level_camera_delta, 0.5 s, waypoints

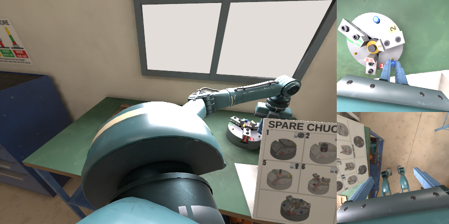R 451 156 -81, 0 100 0, 18 0 -98, 110. L 412 394 443, 0 100 0, 87 0 -48, 13. Base. Head 80 34. Camera 489, 0 56 83, 100 0 0

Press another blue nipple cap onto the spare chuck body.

L499510500500500501495 B500500500 E500500
